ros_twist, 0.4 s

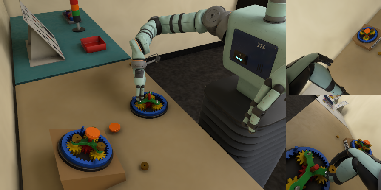R 449 -179 67, 0 0 -100, 50 86 0, 18, tips 13 24 104, 18 54 105, 3 56 105. L 452 332 374, 0 0 -100, -100 0 0, 81, tips 13 10 103, 18 -89 104, 3 -90 105. Base. Camera 765 490 620, -35 -72 -60, -90 44 0

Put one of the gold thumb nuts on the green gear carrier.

right_twist: {linear: {x: -0.002, y: -0.001, z: -0.021}, angular: {x: 0.00, y: 0.00, z: 0.00}}
right_gripper: {position: 0.001}
right_thumb: {thumb_x: 0.000, thumb_y: 0.000, thumb_z: 0.000}
right_index: {index_x: 0.000, index_y: 0.000, index_z: 0.000}
right_middle: {middle_x: 0.000, middle_y: 0.000, middle_z: 0.000}
left_twist: {linear: {x: 0.000, y: 0.000, z: 0.000}, angular: {x: 0.00, y: 0.00, z: 0.00}}
left_gripper: {position: 0.081}
left_thumb: {thumb_x: 0.000, thumb_y: 0.000, thumb_z: 0.000}
left_index: {index_x: 0.000, index_y: 0.000, index_z: 0.000}
left_middle: {middle_x: 0.000, middle_y: 0.000, middle_z: 0.000}
cmd_vel: {linear: {x: 0.000, y: 0.000}, angular: {z: 0.000}}
